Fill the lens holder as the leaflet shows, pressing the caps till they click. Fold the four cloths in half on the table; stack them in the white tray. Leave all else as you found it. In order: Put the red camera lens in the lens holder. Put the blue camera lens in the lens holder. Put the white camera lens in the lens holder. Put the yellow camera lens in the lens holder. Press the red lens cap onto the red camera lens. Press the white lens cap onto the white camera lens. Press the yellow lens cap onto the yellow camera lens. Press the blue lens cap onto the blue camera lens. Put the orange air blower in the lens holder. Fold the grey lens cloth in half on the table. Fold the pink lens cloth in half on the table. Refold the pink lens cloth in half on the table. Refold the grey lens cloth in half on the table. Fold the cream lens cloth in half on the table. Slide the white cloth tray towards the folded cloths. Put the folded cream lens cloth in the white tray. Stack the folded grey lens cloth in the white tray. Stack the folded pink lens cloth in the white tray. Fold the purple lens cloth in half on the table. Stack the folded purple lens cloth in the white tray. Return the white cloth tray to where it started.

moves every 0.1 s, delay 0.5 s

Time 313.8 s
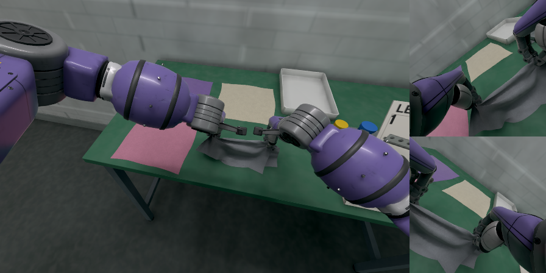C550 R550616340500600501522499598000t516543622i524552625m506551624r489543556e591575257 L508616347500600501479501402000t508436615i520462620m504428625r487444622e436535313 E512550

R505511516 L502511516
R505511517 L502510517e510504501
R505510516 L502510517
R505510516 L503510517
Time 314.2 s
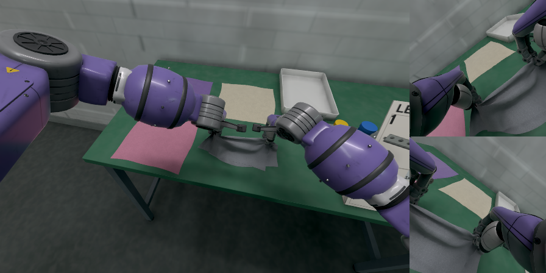C550 R551621347500600501522499598000t516543622i524552625m506551624r489543556e588576260 L509620353500600501479501402000t508436614i520462620m504428625r487444622e439539313 E512550

R505509517 L503509517
R505507514 L503507515
R504505512 L502505513
R503502507
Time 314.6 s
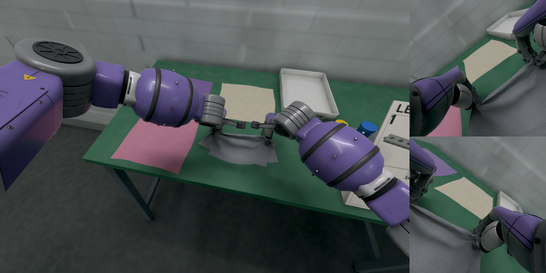C550 R552625353500600501522499598000t516543622i524552625m506551624r489543556e584576263 L511624360500600501479501402000t508436614i520462620m504428625r487444622e443541313 E512550

hold
hold
hold
L499501501
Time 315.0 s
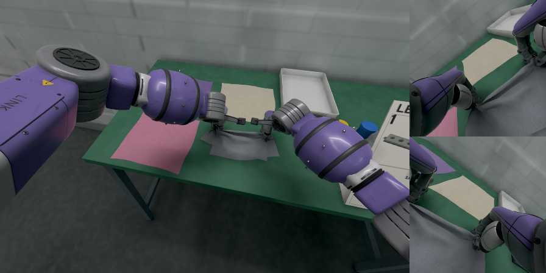C550 R554628359500600501522499598000t516543622i524552625m506551624r489543556e580575267 L513628366500600501479501402000t508436614i520462620m504428625r487444622e448544313 E512550

hold
hold
hold
Rt504532481i495483491m498484490 Lt511487491i499509494m500510496r500498500
Rt501511494i498499498m500500497r501498504 Lt508509503i501490502m500504498r500490501
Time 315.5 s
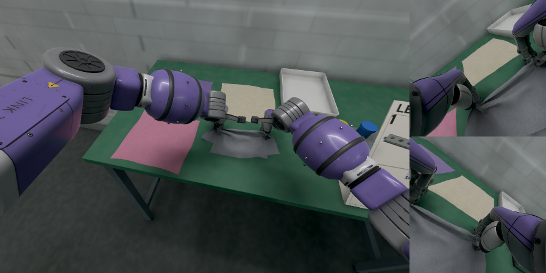C550 R554628361500600501522499598000t516543622i524552625m506551624r489543556e580575267 L513628367500600501479501402000t508436614i520462620m504428625r487444622e448544313 E512550

Rt499484502i500517501m500519501r500499506 Lt506536509i502473505m500497500r500487500
Rt499473502i500521500m500525501r501497508 Lt504540510i502463506m500495501r500484500
Rt499469503i499524500m499526502r500498507 Lt503544508i502462504m500493501r500487499
Rt499483501i500513500m500512501 Lt507537504i499472501m500496501
Rt500495500m500503500r500500502 Lt503514501i499492500m500499500
Rt500501500m500498500 Lt501502500i499501500
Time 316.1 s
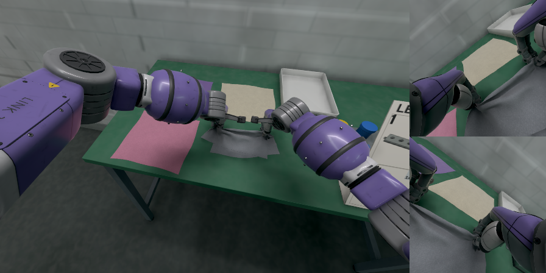C550 R554628361500600501522499598000t516543622i524554625m507553624r490542558e580575267 L513628368500600501479501402000t510438615i520460620m504429624r487438622e448544313 E512550

Ri500499500 Lt499495500i500505501
Li500503500
Lt500498500
hold
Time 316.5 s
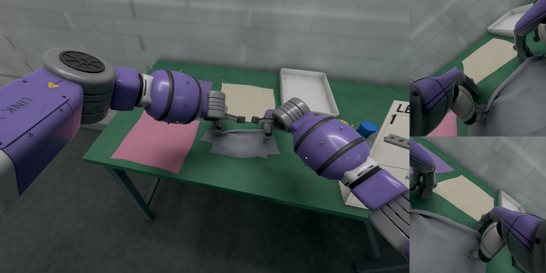C550 R555628361500600501522499598048t515515624i524578625m506579625r490540566e580575267 L512628368500600501479501402050t515486624i521419625m504423625r487423621e448544313 E512550

hold
hold
hold
hold
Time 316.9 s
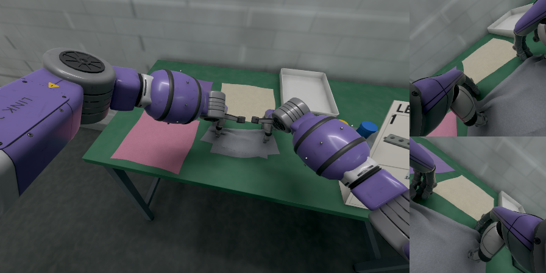C550 R555628361500600501522499598045t515517624i524577625m506577625r490540566e580575267 L512628368500600501479501402045t515483624i521423625m504423625r487423621e448544313 E512550

R500494502 L499494500
R500488503 L499488500
R501485503e504491504 L498485501
R502486502 L497486501
R502486501 L493486501
R501487498 L489489499e487488501
R502487497 L486489499
R501489497 L487489498
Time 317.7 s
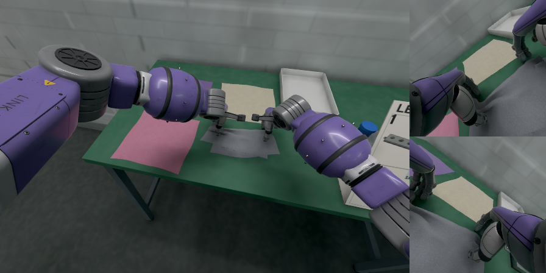C550 R554625362500600501522499598045t515517624i524577625m506577625r490540566e581573268 L512625368500600501479501402045t515483624i521423625m504423625r487423621e446542313 E512550

R501493498 L491492499
hold
hold
hold
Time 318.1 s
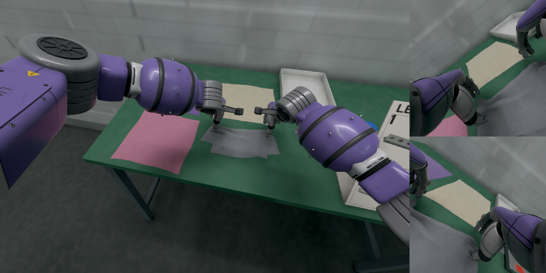C550 R555619361500600501522499598045t515517624i524577625m506577625r490540566e583571268 L509619368500600501479501402045t515483624i521423625m504423625r487423621e441537314 E512550

hold
hold
hold
Lt505498501i500496500
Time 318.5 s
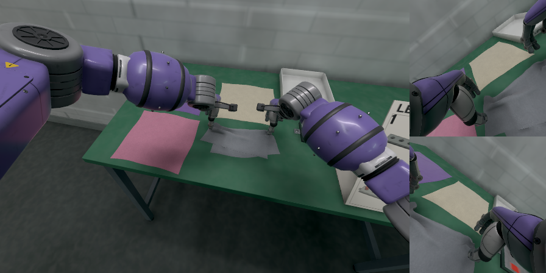C550 R556617361500600501522499598045t515517624i524577625m506577625r490540566e584571268 L506617367500600501479501402045t515483624i521423625m504423625r487423621e439535313 E512550

Lt529483498i501481499m500488502r500495501
Lt549461486i503459491m499461500r499480501
Lt548442468i505443476m500439488r497457494
Lt521434456i505454474m500440477r496444480
Lt495447461i503475481m501462477r496455477
Lt485468476i501491491r498476483
Lt493490492i499501501m500497496
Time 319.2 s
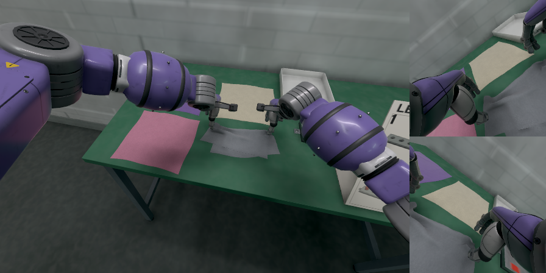C550 R556617361500600501522499598045t515517624i524577625m506577625r490540566e584571268 L506617367500600501479501402047t532476625i521412625m504416627r487420622e439535313 E512550

Lt497505505i493522519m499520514r500506506
Lt494521513i491555530m499573519r502546521
Lt482535513i492582523m501601486r506589502
Lt470544503i497572508m503582457r507590464
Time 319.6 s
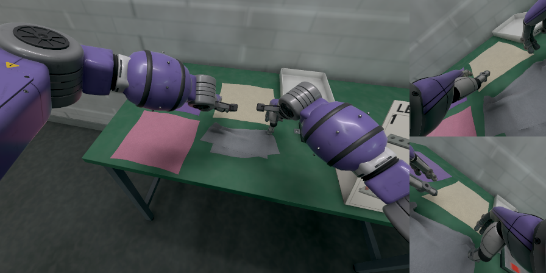C550 R556617361500600501522499598045t515517624i524577625m506577625r490540566e584571268 L506617367500600501479501402034t566404579i526359600m504350606r483361603e439535313 E512550

Lt469539494m502538457r505555446
Lt480525495i501515497
Lm500502493
Lt498503499i500503499m500500494r500500496
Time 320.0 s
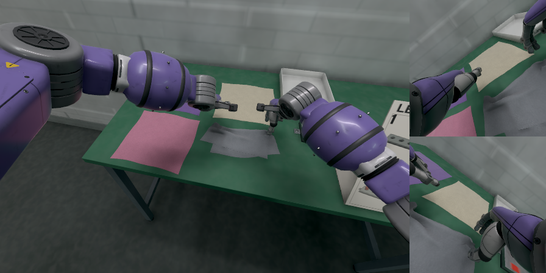C550 R556617361500600501522499598045t515517624i524577625m506577625r490540566e584571268 L506617367500600501479501402001t556410585i518393623m503395625r484384618e439535313 E512550

L497503498t498502499i500502500r500500499
L492509493
L488514489499500500500t498501498i500502500
L488516488i500501500
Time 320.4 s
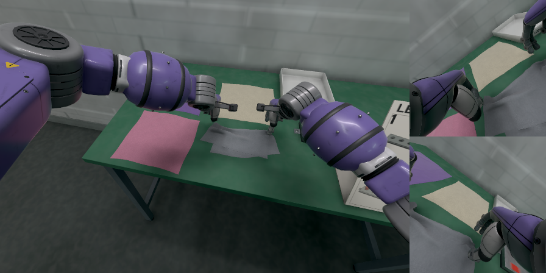C550 R556617361500600501522499598045t515517624i524577625m506577625r490540566e584571268 L506617367500600501479501402000t524453583i517449625m506456580r490460568e439535313 E512550

L489516488
L488516488
L491512491
hold
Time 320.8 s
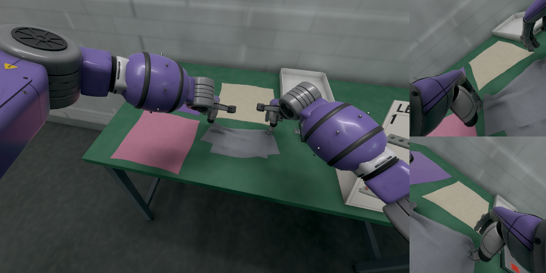C550 R556617361500600501522499598045t515517624i524577625m506577625r490540566e584571268 L503619365500600501479501402000t522456582i517452625m506456574r490460566e436537313 E512550

hold
hold
hold
hold
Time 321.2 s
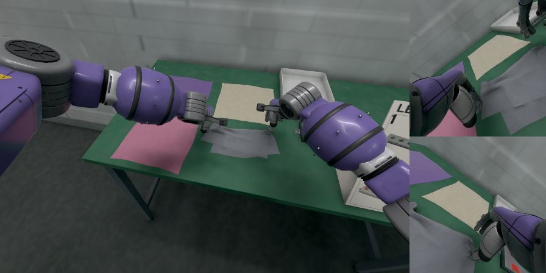C550 R556617361500600501522499598045t515517624i524577625m506577625r490540566e584571268 L498626360500600500479500402000t521456581i517452625m506456574r490460566e432541311 E512550

L500504499
L499508498e502502500
L499510498
L499508499
R500500500 L500505496
L501502494
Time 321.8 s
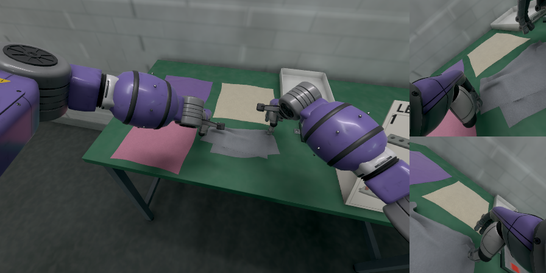C550 R556617361500600501522499598045t515517624i524577625m506577625r490540566e584571268 L498627360500600500479500402000t521456581i517452625m506456574r490460566e432541311 E512550

L501502492
L502502491
L502502490
L502503490i500503499
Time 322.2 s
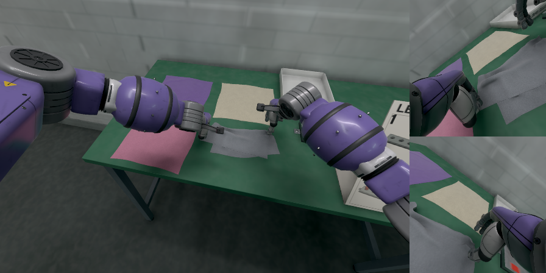C550 R556617361500600501522499598045t515517624i524577625m506577625r490540566e584571268 L498630359500600500479500402000t521456581i517452625m506456574r490460566e432543311 E512550

L502503490
L502502490i501504499
L503502490i501505498
L504502491i501505498
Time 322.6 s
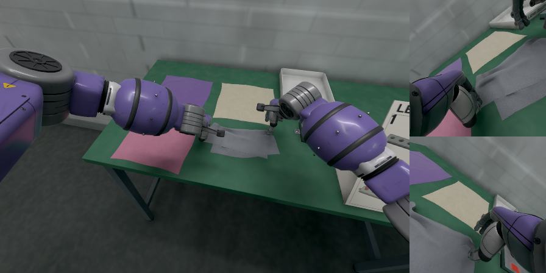C550 R556617361500600501522499598045t515517624i524577625m506577625r490540566e584571268 L498630356500600501479501402000t521456581i517450625m506456574r490460566e431543311 E512550

L504502492i500504499
L503501493
L503500493i500501500
L504501492i500501500e503498501
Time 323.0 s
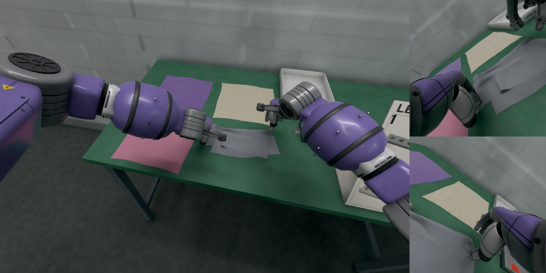C550 R556617361500600501522499598045t515517624i524577625m506577625r490540566e584571268 L499630353500600501479501402000t521456581i517450625m506456574r490460566e431544311 E512550

L504500493i500499500
L503500493
L502500496
Li500501500
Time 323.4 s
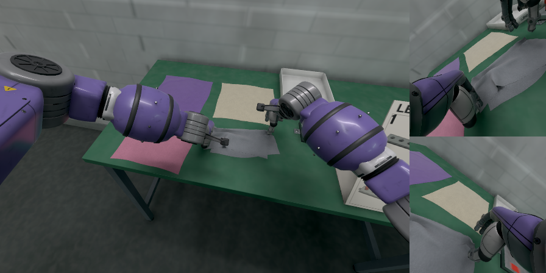C550 R556617361500600501522499598045t515517624i524577625m506577625r490540566e584571268 L500630349500600500479500402000t521456580i517454624m506456574r490460566e431544310 E512550

hold
Li500501500
Li500499500
hold
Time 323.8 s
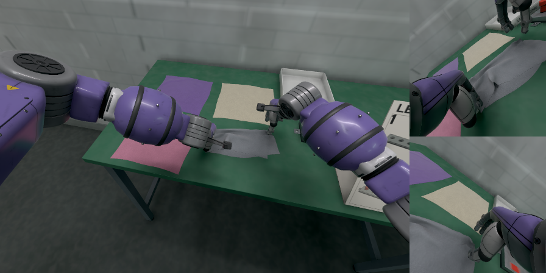C550 R556617361500600501522499598045t515517624i524577625m506577625r490540566e584571268 L502630347500600500479500402000t521456580i517453624m506456574r490460566e432544311 E512550

hold
hold
hold
Rt508504501i500506500m500502501 Li500498501
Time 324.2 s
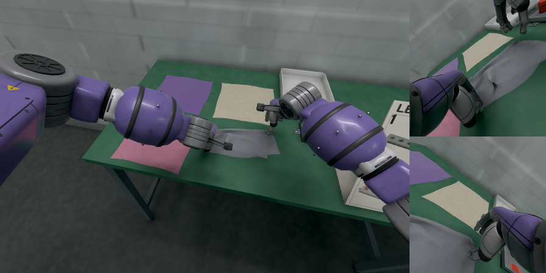C550 R556617361500600501522499598045t515517624i524577625m506577625r490540566e584571268 L502630346500600500479500402000t521456580i517454624m506456574r490460566e432544311 E512550

Rt534521496i501520499m500515503r500499510
Rt551543482i503549487m500540500r498514540
Rt545561465i503555476m499558488r494560552 Li499498501
Rt511567455i501540477m498558475r493602522
Rt489551463i500518485r494591491 Li499498501
Rt488525481i500507493
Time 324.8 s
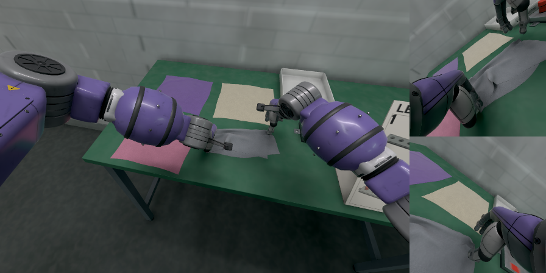C550 R556617361500600501522499598045t520518625i524580625m506578626r490540566e584571268 L502631346500600500479500402000t521456580i518454624m506456574r490460566e432544311 E512550

Rt492506497i498497504m500501499r499514488
Rt497490508i492473521m499474517r501490509
Rt492477513i490439528m500421515r503440522
Rt482463511i494420519m501400478r507403495
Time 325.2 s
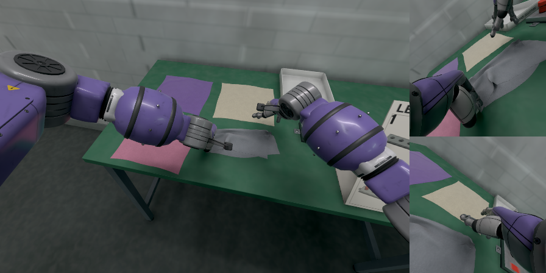C550 R556617361500600501522499598038t570587586i526637603m505643612r484616618e584571268 L502630346500600500479500402000t521456580i517453624m506456574r490460566e432544311 E512550

Rt470455500i498436505m502424457r507413461
Rt473464494i500467496m502469459r507455451
Rt481477496i500492498r503490471 Li500498501
Rt490490498i500498500m501498493r500499491
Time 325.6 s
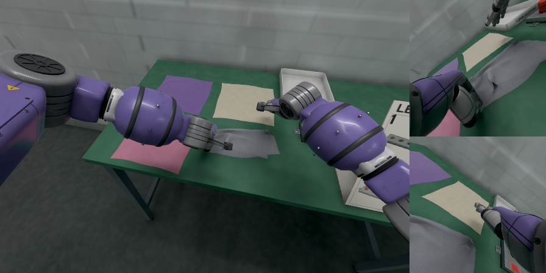C550 R556617361500600501522499598018t557597581i521626614m504636616r483637605e584571268 L502630346500600500479500402000t521456580i517453624m506456574r490460566e432544311 E512550

Rt497497498i500500501m500499495r500500494
R499504493t498498497i500496499m500500496
R496508482 Li499498501
R495511475
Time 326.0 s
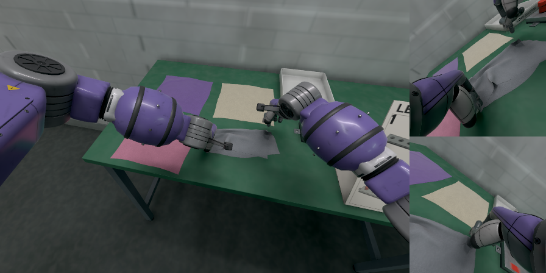C550 R556617361500600501522499598000t528550584i517551625m506544580r490540575e584571268 L502630346500600500479500402000t521456580i517453624m506456574r490460566e432544311 E512550

R496512474499500500500
R495512474
R494512474
R495512474e509506484
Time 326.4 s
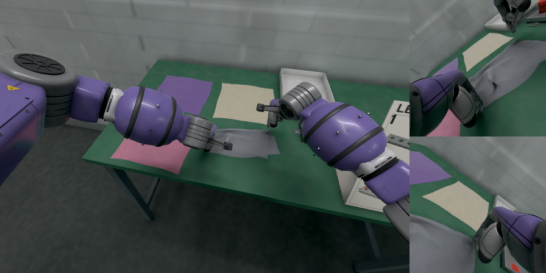C550 R555618359500600501522499598000t522545581i517550625m506543574r490540567e585572266 L502630346500600500479500402000t521456580i518453624m506456574r490460566e432544311 E512550

R495512475e509504485
R497508483499500500500e505503489
R499504493
hold
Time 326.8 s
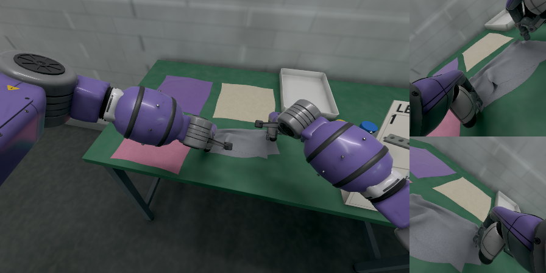C550 R553623347500600501522499598000t521544580i517548625m506544574r490540567e589577258 L502630346500600500479500402000t521456580i517452624m506456574r490460566e432544311 E512550

hold
hold
R500503500
R500507499 Li500499500
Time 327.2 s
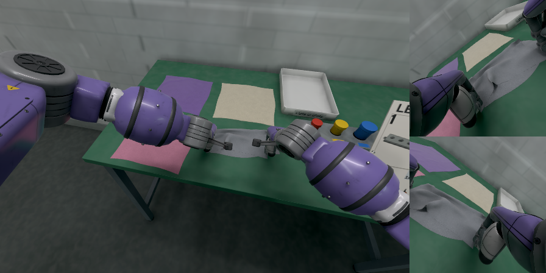C550 R551627339500600501522500598000t521544580i517548625m506544574r490540567e591578253 L502630347500600500479500402000t521456580i517452625m506456574r490460566e432544311 E512550

R499510499
R500509500 Li500500499
R503505500 Li500502499
R506502499 Li500503499
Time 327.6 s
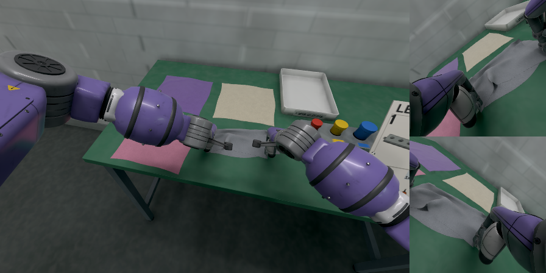C550 R551627339500600500522500598000t521544580i517548625m506544574r490540567e591578253 L502631347500600500479500402000t521456580i517452625m506456574r490460566e432544311 E512550

R508501499 Li500501500
R509501499 Li500502500
R509501499i500502501 Li500501499
R508502499 Li500502499
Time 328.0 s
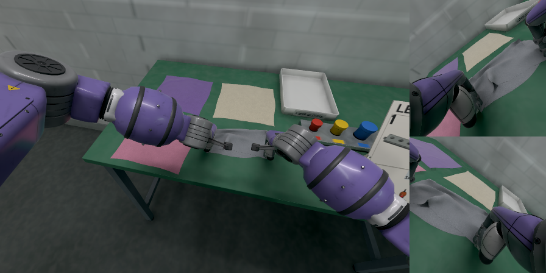C550 R552631339500600500522500598000t521544580i517547624m506544574r490540567e591579253 L502631347500600500479500402000t521456580i517452624m506456574r490460566e432544311 E512550

R508502499 Li500502499
R509502499i499503501 Li500499500
R508502500
R506502502i499504501
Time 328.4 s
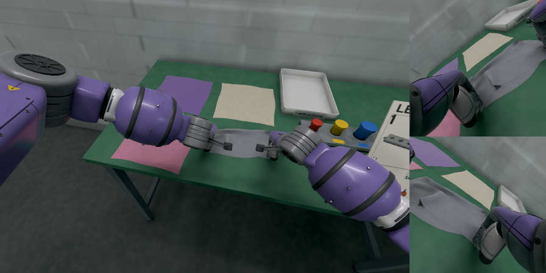C550 R555631338500600500522500598000t521544580i517547624m506544574r490540567e592579251 L502631347500600500479500402000t521456580i517454624m506456574r490460566e432544311 E512550

R506502503
R506502504i499505502
Ri499505502
hold
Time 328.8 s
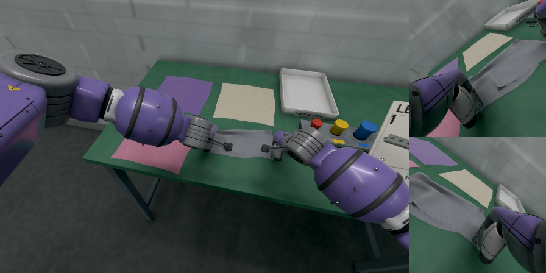C550 R558631338500600500522500598000t521544580i518546624m506544574r490540567e594578250 L502631347500600500479500402000t521457580i518456623m506456574r490460566e432544311 E512550

Ri498508502
hold
hold
R501498500 L500497500
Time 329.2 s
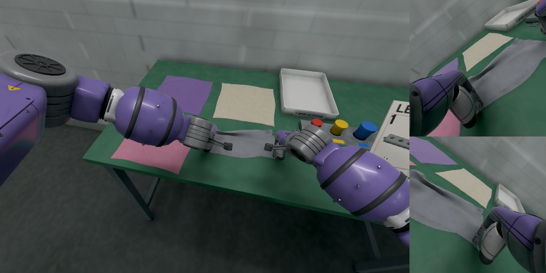C550 R560631339500600500522500598000t521544580i518545623m506544574r490540567e594578251 L502631347500600500479500402000t521457580i518456623m506456574r490460566e432544311 E512550

R501494500 L500493500
R500490501i499507502 L500491500
R500489502i500502501 L500490501
R499487504i500499500 L500488508
R497484507 L500485517
R495482510 L500483521
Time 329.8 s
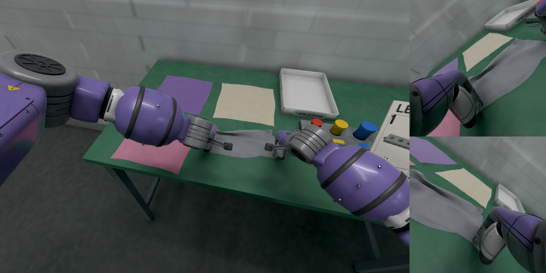C550 R560630339500600500522500598000t521544580i517548624m506544574r490540567e594577250 L502630346500600500479500402000t521457580i518456623m506456574r490460566e432543311 E512550

R495483510e499492512 L500483520e502487503
R496490506 L500490512e502490502
hold
L500499501
